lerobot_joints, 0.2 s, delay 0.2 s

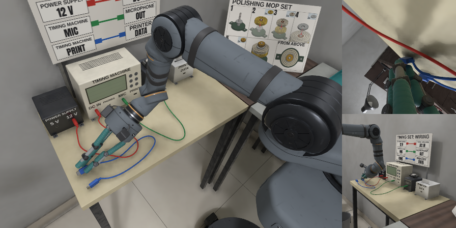R joints -37 28 78 93 -69 -70 119, 519 414 32, -6 87 -50, 3 -49 -87, 19. Torso joints 841. Camera 138 429 633, 50 -44 -75, -59 -80 7
{"j1.pos": -37.5, "j2.pos": 27.5, "j3.pos": 78.2, "j4.pos": 93.4, "j5.pos": -69.4, "j6.pos": -70.2, "j7.pos": 119.3, "grip.pos": 14, "t1.pos": 841.3}

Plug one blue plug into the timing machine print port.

{"j1.pos": -37.4, "j2.pos": 27.4, "j3.pos": 78.5, "j4.pos": 93.0, "j5.pos": -69.4, "j6.pos": -70.1, "j7.pos": 119.2, "grip.pos": 14, "t1.pos": 841.2}
